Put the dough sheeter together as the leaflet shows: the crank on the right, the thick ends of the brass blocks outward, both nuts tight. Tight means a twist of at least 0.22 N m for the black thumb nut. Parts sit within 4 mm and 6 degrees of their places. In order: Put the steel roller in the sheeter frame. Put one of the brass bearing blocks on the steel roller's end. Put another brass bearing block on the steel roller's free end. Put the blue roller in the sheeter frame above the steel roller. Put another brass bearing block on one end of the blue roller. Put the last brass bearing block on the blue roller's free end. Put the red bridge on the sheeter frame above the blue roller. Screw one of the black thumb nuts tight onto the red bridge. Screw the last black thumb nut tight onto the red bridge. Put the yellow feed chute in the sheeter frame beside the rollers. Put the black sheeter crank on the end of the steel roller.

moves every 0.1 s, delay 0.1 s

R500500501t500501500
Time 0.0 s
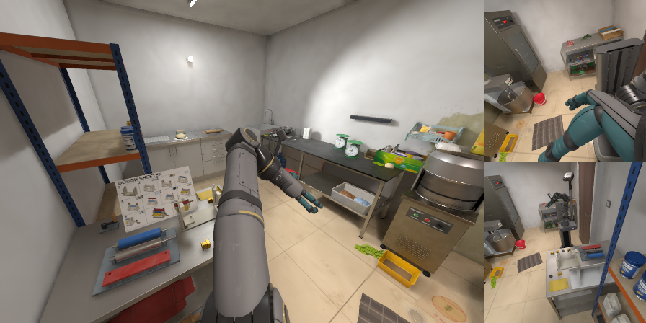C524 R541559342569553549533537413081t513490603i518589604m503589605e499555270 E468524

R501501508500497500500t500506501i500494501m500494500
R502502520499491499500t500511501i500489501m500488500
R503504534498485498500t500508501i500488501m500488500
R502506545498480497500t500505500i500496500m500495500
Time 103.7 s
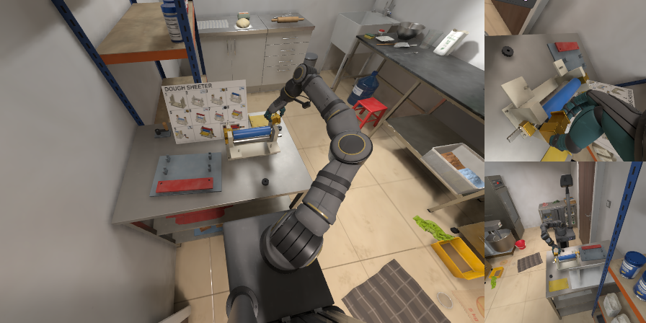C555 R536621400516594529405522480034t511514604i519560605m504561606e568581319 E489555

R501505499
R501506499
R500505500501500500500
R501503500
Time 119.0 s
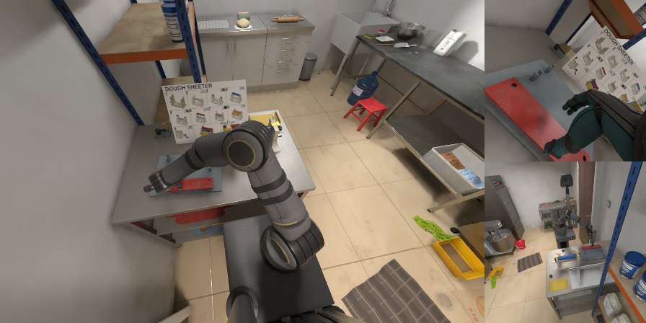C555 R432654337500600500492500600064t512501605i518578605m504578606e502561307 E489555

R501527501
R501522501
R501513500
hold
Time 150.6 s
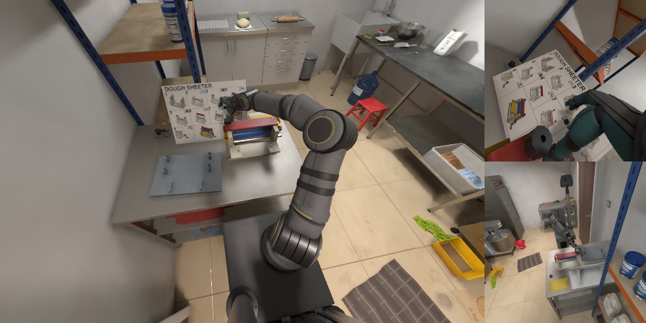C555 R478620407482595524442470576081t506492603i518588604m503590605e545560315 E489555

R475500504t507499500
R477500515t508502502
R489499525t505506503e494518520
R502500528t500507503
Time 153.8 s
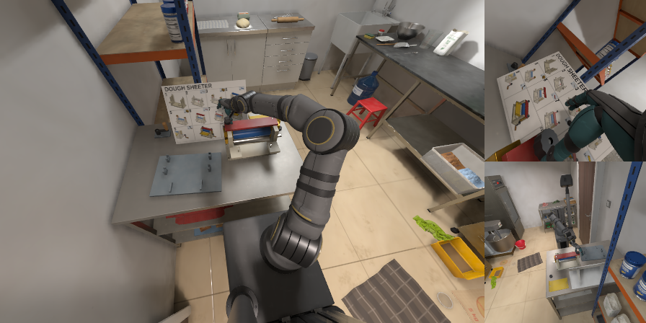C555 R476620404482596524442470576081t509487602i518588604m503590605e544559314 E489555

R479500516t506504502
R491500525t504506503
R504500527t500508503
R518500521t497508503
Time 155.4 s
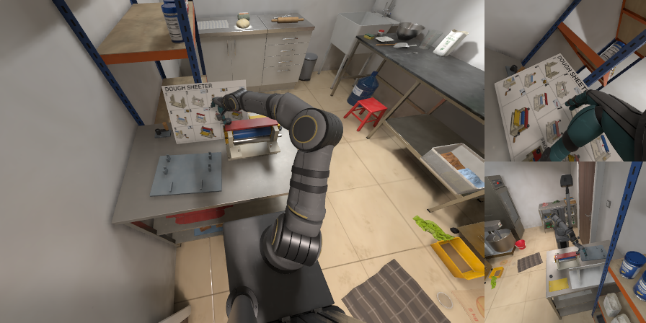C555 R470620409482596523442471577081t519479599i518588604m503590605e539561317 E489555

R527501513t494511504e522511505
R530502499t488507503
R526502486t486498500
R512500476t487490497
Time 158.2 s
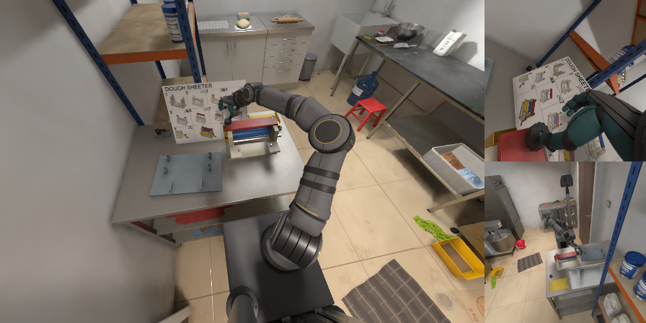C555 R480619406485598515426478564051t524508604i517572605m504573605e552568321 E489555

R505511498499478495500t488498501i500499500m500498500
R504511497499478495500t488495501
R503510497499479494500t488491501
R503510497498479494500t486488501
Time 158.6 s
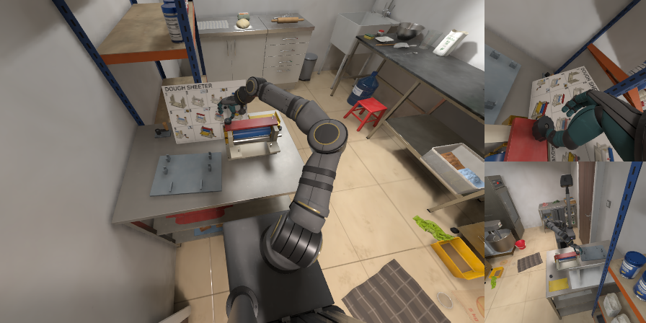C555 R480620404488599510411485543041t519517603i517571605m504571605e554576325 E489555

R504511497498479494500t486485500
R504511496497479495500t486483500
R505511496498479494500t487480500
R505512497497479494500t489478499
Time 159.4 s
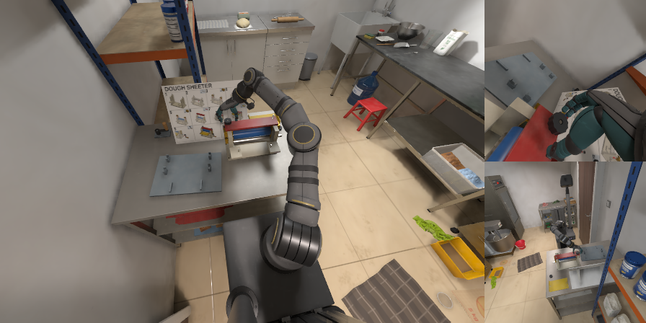C555 R481623399499600501400499498055t509504604i517571605m504571605e543585332 E489555

R501500499
hold
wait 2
Rt500504500i500497500m500497500
Rt500505500i500495500m500495500
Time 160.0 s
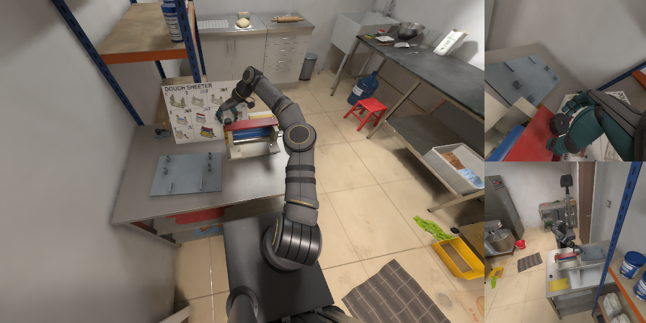C555 R481624399500600500400500494050t512508604i517571605m504571605e540586333 E489555

Rt500505500i500495500m500495500
Rt500505500i500495500m500495500
Ri500495500m500495500
Rt500504500i500495500m500495500
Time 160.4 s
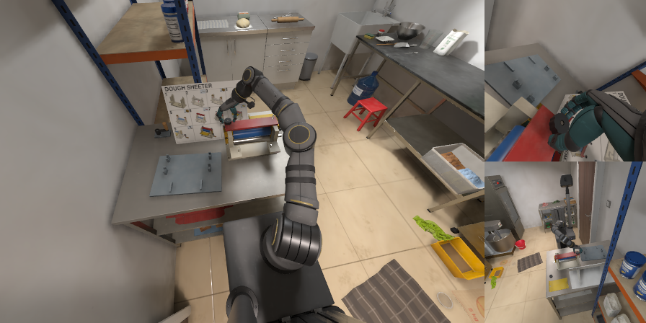C555 R481624399500600500400500494038t512514604i517564605m504565605e540586333 E489555

Rt500503500i500495500m500495500
Rt500504500i500495500m500495500
Rt500504500i500501500m500499500
Rt500501501
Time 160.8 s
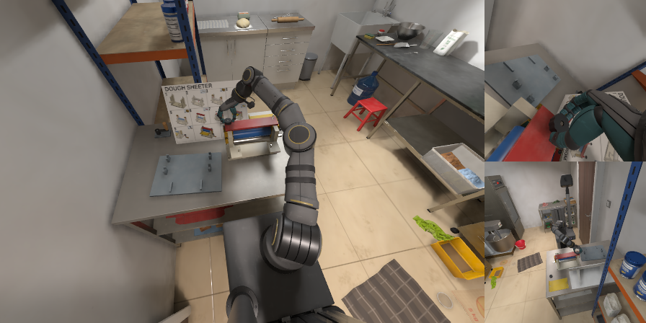C555 R481624399500600500400500494030t513518604i517560606m504560606e540586333 E489555

Rt501512498i500490498m500494498
Rt502524492i500481495m500489496
Rt503532487i499476492m500486495
R501500500t503531487i499478492
Rt503532486i499476491m501485495
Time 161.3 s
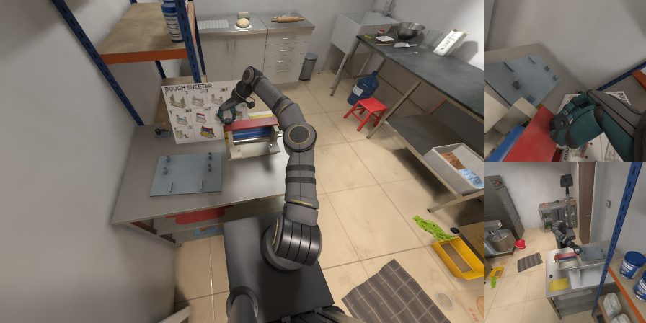C555 R481624399500600500400500494026t513521604i517559605m503559605e540586333 E489555

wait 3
R501500502500508500500
R501500502500515500500
R501500502500521500500e522488491
R501500502500522500500
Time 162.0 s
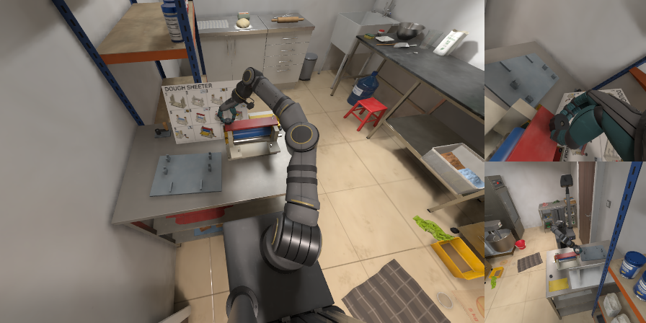C555 R481624399500600500400500501026t512520604i517559605m504559605e542585332 E489555

R501500502500522500500
R502500502500522500500t506533486i500478492
R502500503500523500500
R502500503500523500500
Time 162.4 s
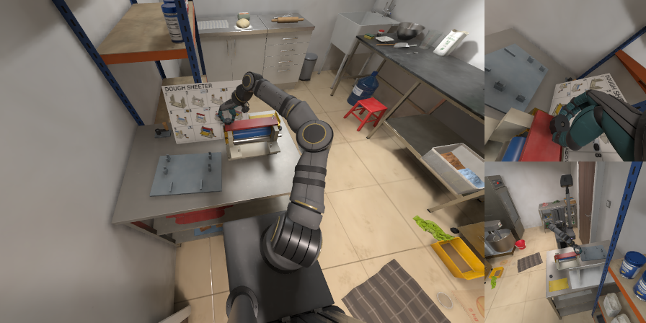C555 R481624399500600500403500526025t508520604i519557605m504559606e549580329 E489555

R502500503501523500500t510533486
R502500503501523500500
R502500503500523500500t513533486
R502499503500522500500
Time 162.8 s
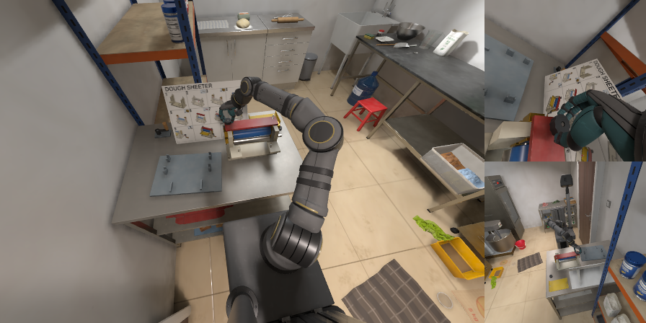C555 R481624399500600500414500550024t506521603i521556605m504559606e550573324 E489555

R502499503500516500500t515533485
Re498494496
Rt517534485
hold
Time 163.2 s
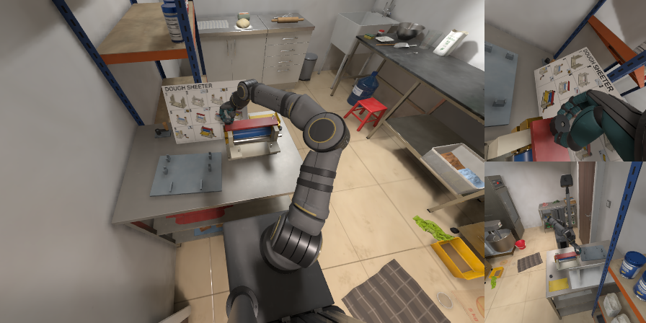C555 R481624399499600500425500566024t506521603i522555605m504559606e549567321 E489555

hold
Rt518534485i495480492
R502500502500503500500
R502500502500510499500
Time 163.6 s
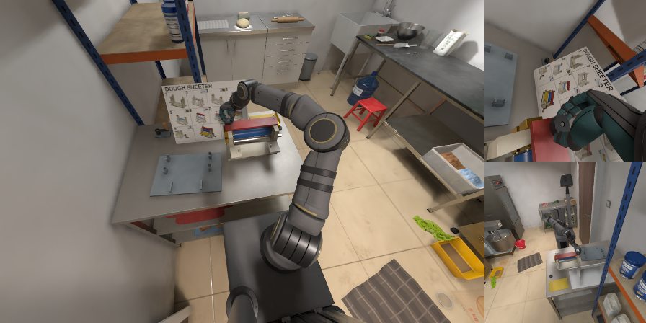C555 R481624399499600500425500566024t507520604i521556605m504558606e549568321 E489555

R502500502500517499500t518535484
R502500502500522499500
R503500503500523500500
R503500503500524500500
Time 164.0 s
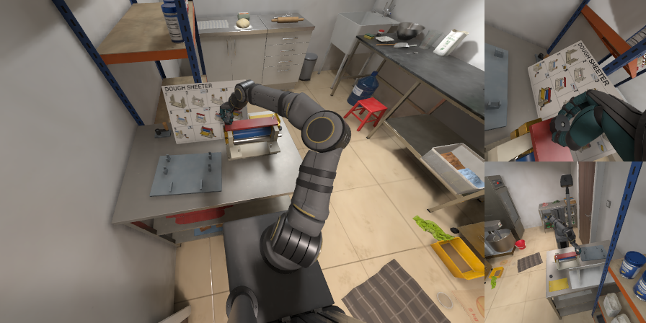C555 R481624399500600500434500576025t510520604i520556605m504558606e546564319 E489555

R503500503500523500500
R503500503500517500500
hold
R508499502500504499500t491516492m500488495
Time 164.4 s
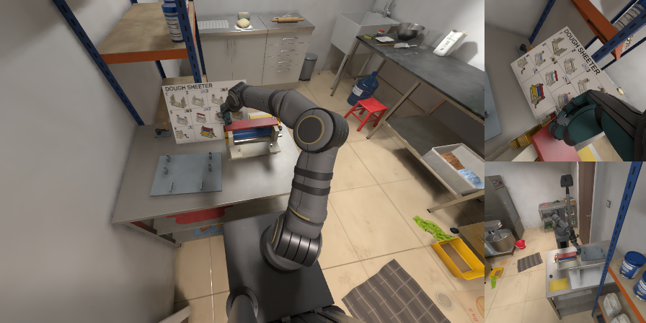C555 R480624399499600500454500589007t526535600i518552604m504557605e540559315 E489555

Rt490499502i499487494
Rt491496504m500492497
hold
Rt493498502
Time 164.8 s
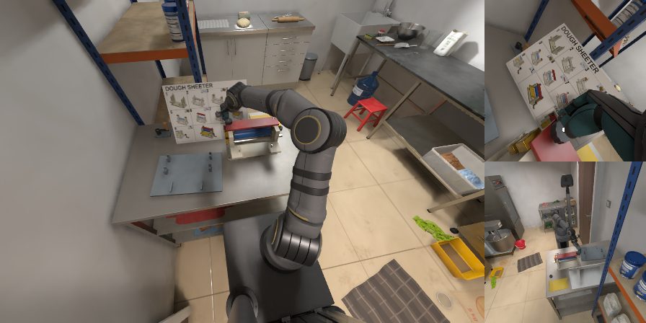C555 R480624399499600500456500590000t524549593i517549603m503553604e539558314 E489555

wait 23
Rt495494504i500490496m501494497
Rt493483508i500502500m500503499
Rt490466512i501516502m500511501
Rt490465510i500519502m500515501
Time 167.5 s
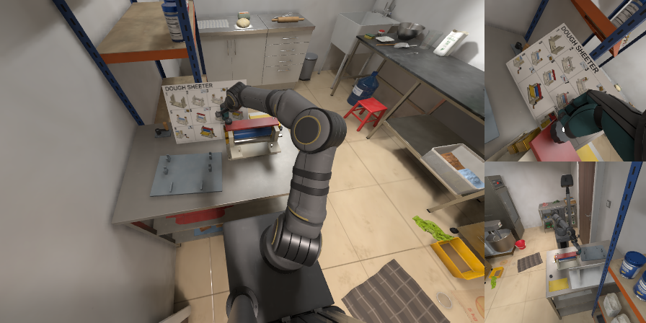C555 R480624399500600500456500590000t524547594i517550604m503555604e539558314 E489555

Rt488460509i500517501
Rt490463504i500508500
Rt490462502i500502500m500502500
Rt491460500
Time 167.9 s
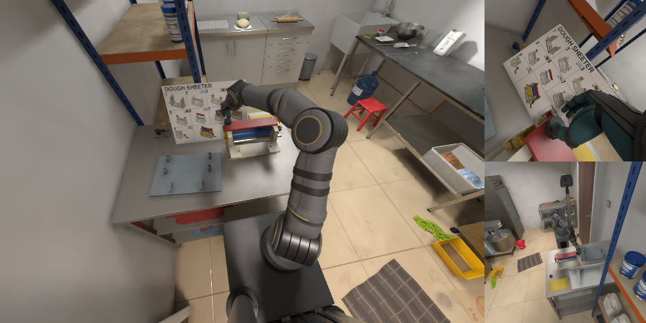C555 R481622400499600501457499590029t516528601i518570605m503569605e538558314 E489555

Rt492462498
Rt498488499
Rt503511502
Rt504516503
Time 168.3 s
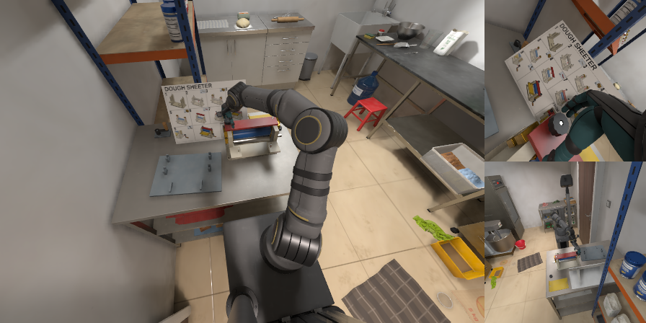C555 R481624399500600500457500590067t508490602i518570606m503570605e538558314 E489555

Rt504514501
hold
hold
hold
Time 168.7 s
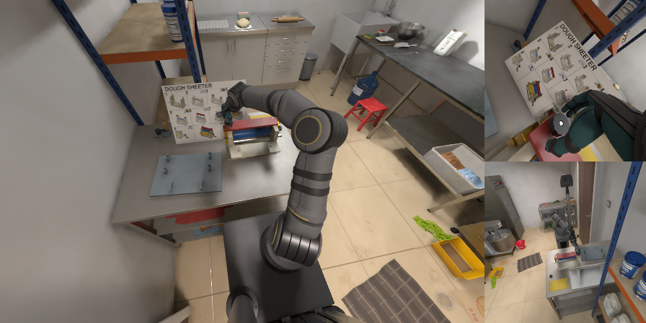C555 R481624399500600500457500590049t512508604i518570606m503570605e538558314 E489555

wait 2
R500500499t500505500i500496500m500495500
hold
Rt500505500i500495500m500495500
Rt500504500i500495500m500495500
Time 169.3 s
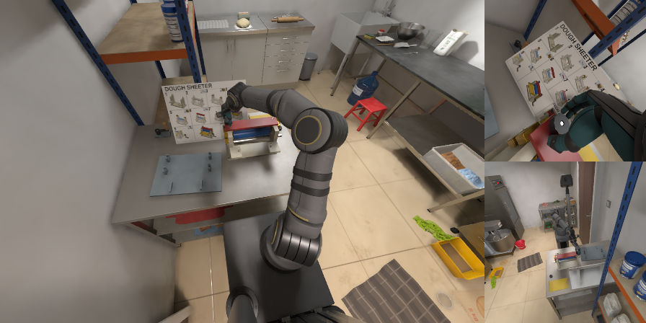C555 R481624399500600500457500590041t513513604i517566606m503565605e538558314 E489555

Rt500504500i500494500m500495500
Rt500504500i500494500m500495500
Rt500504500i500494500m500495500
Ri500499500m500495500
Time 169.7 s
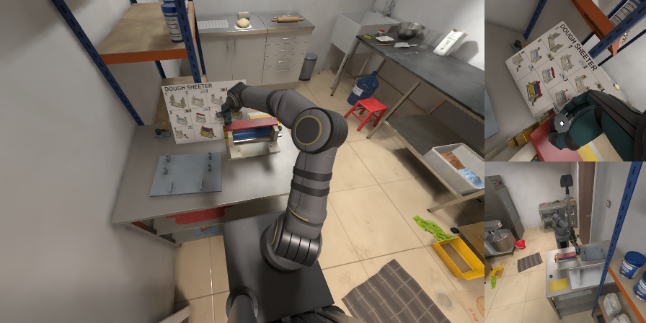C555 R481624399500600500457500590030t513517604i518560606m503559605e538558314 E489555

R501499499t500505499i500495498m500498499
Rt501518495i500486496m500494497
Rt502524493i499483495m500492497
R501499500500501500500t502527491i499480494m500490497
R501499500500508500500i499480493m501490496
R501499500500516500500t503529489i499478492m501489496
R501499500500522500500m501489496
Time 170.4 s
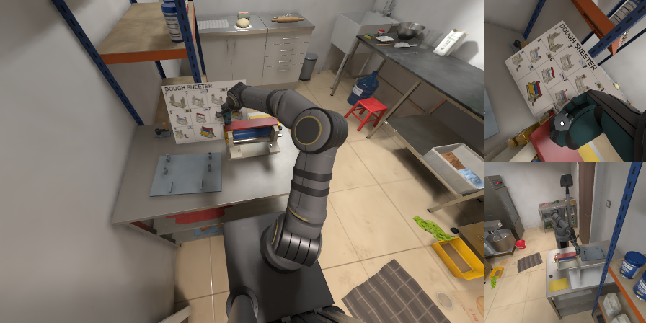C555 R481624399500600500459500591026t513520604i518558605m503558605e538557314 E489555

R501499500500524500500t505531488i499477492m501488496
R502499500500524500500t507532487
R502499500500523500500m500487495
R502499500501517500500t511532487
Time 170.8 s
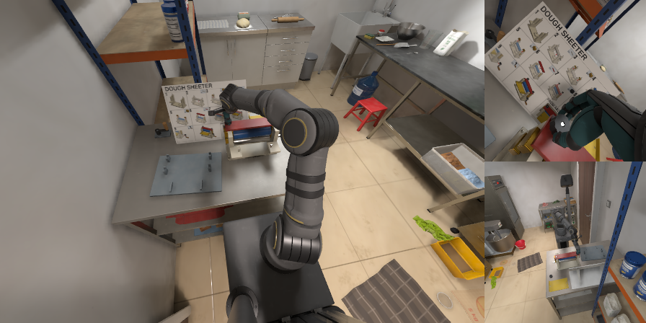C555 R481624399500600500485500599025t508520604i520556605m504559605e531555311 E489555

hold
R503499500t515532487
hold
Rt516533486i496479491
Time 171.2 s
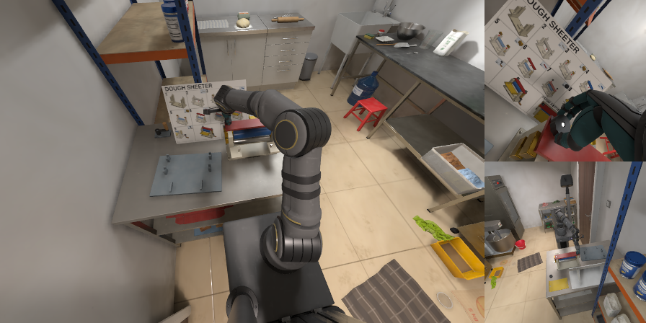C555 R481624399500600501499499600024t505521603i522555605m503559605e527555311 E489555

Rt513525492i496483494m500490496
Rt505509499i498495499m500496499
Rt499499500i499501500m500501500
Rt500499500i500501500m500501500
Rt500499500i500501500m500502500
Rt501498500i500502500m500502500
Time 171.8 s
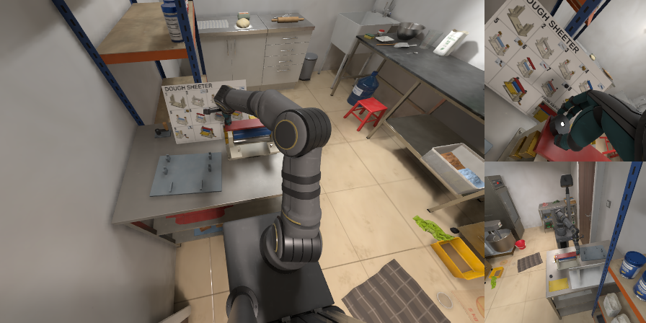C555 R481624399500600501499499600028t504518604i522558606m503560606e527555311 E489555

Rt502494500i499505500m500505500
Rt505490500i499511499m500509499
Rt505493501i497510500m500506500
Rt505496501i497505500m500503500
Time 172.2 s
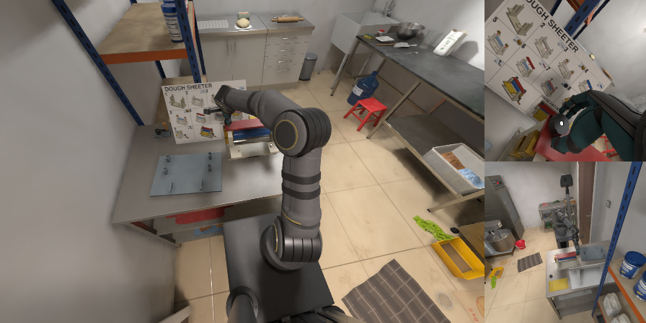C555 R481624399500600501500499600042t508511604i521566605m503567605e527555311 E489555

hold
Rt502500500
Ri499500500
Rt501501500
R501498500
R501491500499500500500
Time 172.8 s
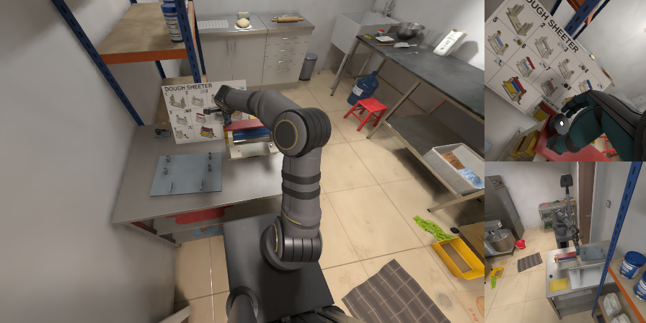C555 R481624399500600501500499600046t512510605i518569606m503569605e527555311 E489555

R501482499500500500500
R499468494503499501500e506490487
R498457487507499503500
R498455481509498504500
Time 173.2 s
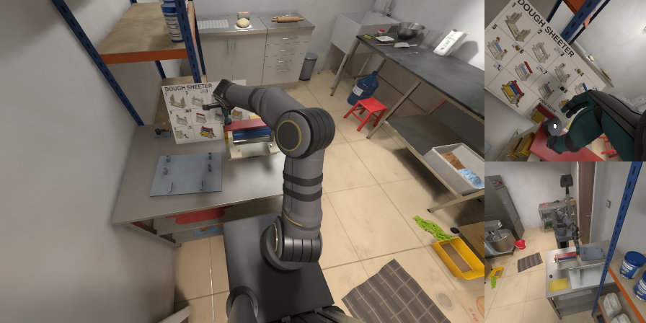C555 R481617398499600502499498600046t512510605i518569606m503569605e528554309 E489555

R498459478511498505500
R497465478512498506500
R497466477513498506500
R496462473514497507500
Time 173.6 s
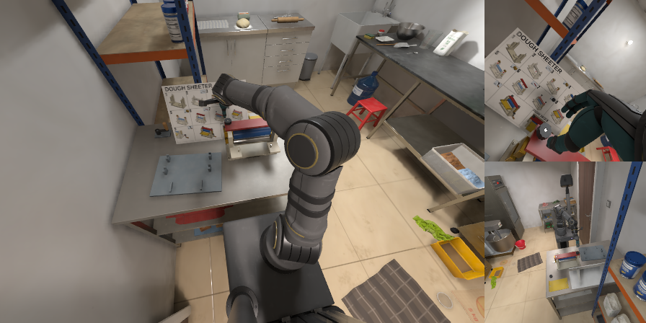C555 R479602391493598516497484599046t512510605i518569606m503569605e529546295 E489555

R496457469516497508500
R496454466518497509500
R495454465518497509500
R496458469516497509500
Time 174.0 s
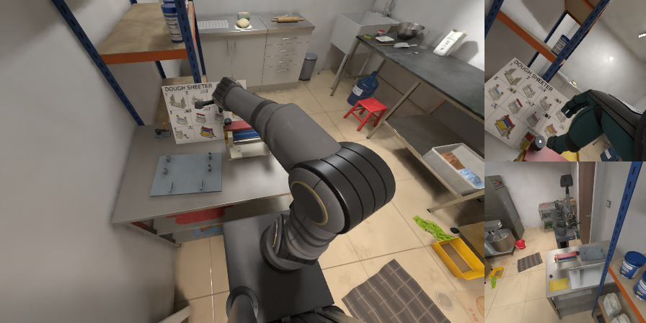C555 R478587381482592535496464593046t512510605i518569606m503569605e526542275 E489555

R496464474513497507500
R498477485508498505500
R499489493504499502500
hold
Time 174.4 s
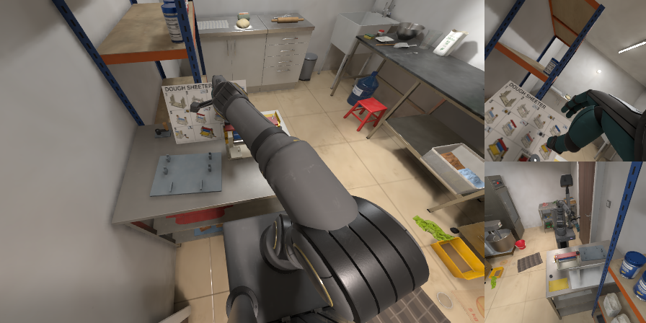C555 R476576373474584548497450587046t512510605i518569606m503569605e525543258 E489555

hold
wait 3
R501501502
hold
hold
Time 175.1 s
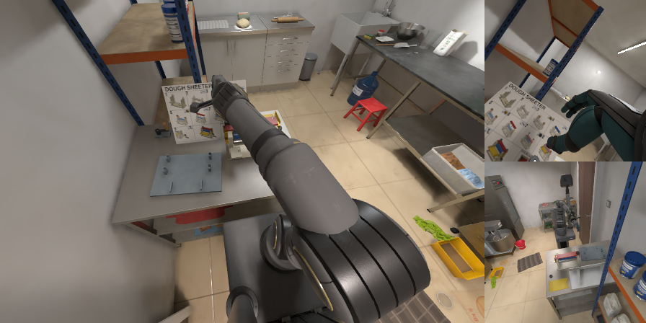C555 R476576372474584548497450586046t512510605i518569606m503569605e525544257 E489555

hold
hold
B498495505
B495485513
B490473524
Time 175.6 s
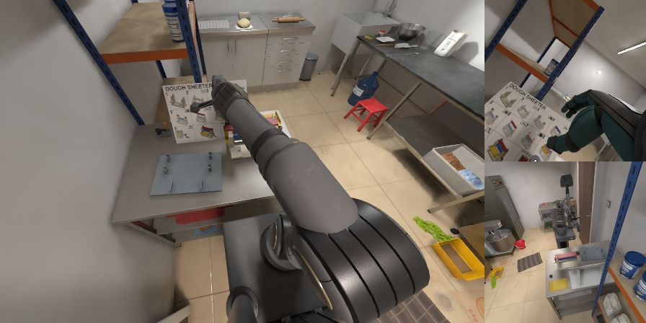C555 R476576372474584548497450586046t512510605i518569606m503569605e525543257 E489555

B487462533
B484452542
B482444548
B480438554
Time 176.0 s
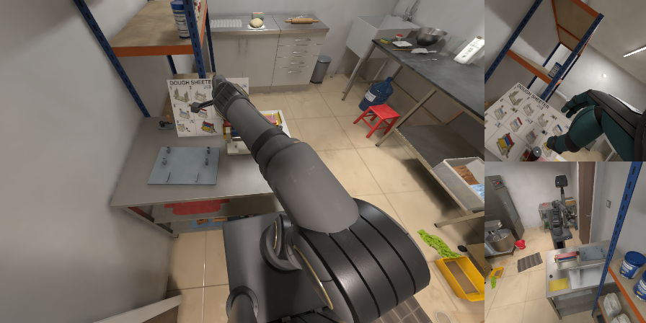C555 R476576373474584548497450586046t512510605i518569606m503569605e522543258 E489555

B479434558
B478432560
B478432560
B479434558
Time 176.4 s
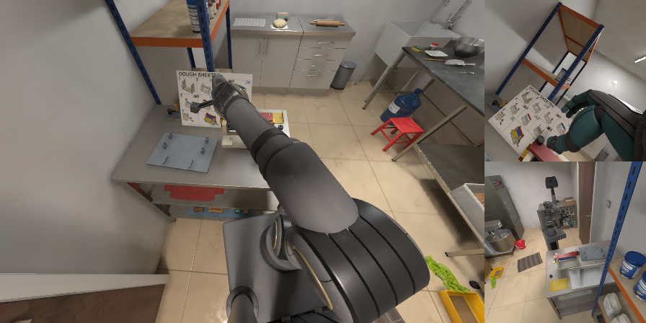C555 R476576373474584548497450586046t512510605i518569606m503569605e521544258 E489555

B481439554
B483445548
B485454540
R499500502 B487464532
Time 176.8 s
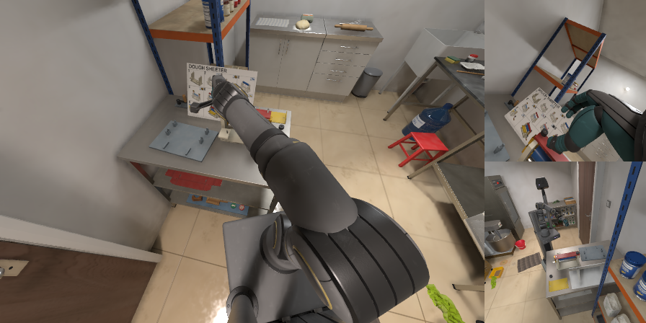C555 R476576373474584548497450586046t512510605i518569606m503569605e522544258 E489555

B491475522
B495486512
B499493506
B500493509
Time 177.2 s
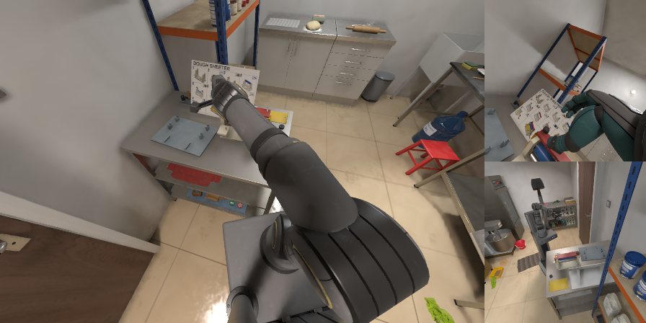C555 R476576373474584548497450586046t512510605i518569606m503569605e524544257 E489555

B499486518
B499477529
B499469538
B499462547
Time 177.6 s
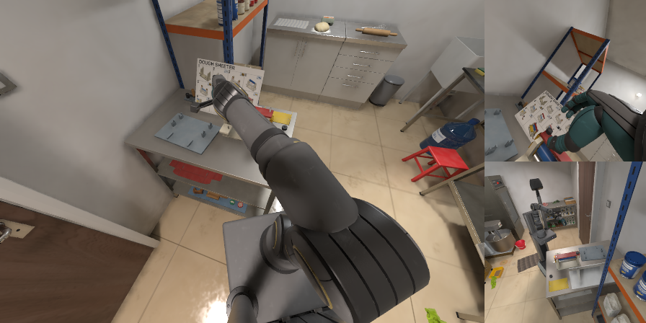C555 R476576373474584548497450586046t512510605i518569606m503569605e524543257 E489555

B499456555
B500450563
B500444570
B500439576
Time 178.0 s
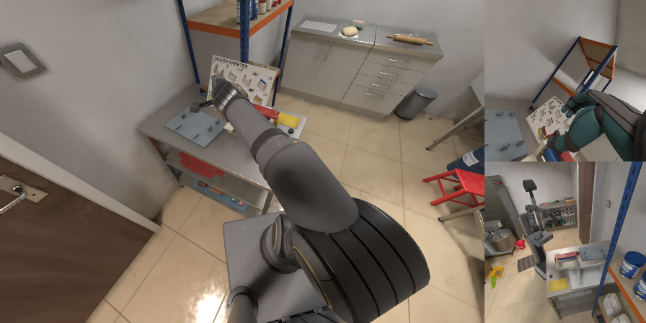C555 R476576373474584548497450586046t512510605i518569606m503569605e522543257 E489555

B500435581
B501432585
B501430587
B501429589
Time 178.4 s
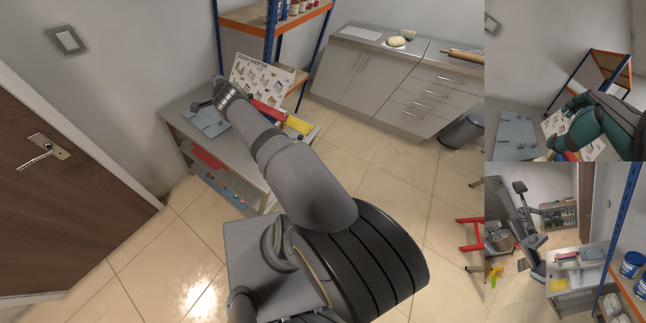C555 R476576373474584548497450586046t512510605i518569606m503569605e521544257 E489555

B501429589
B501429588
B500430586
B500433583
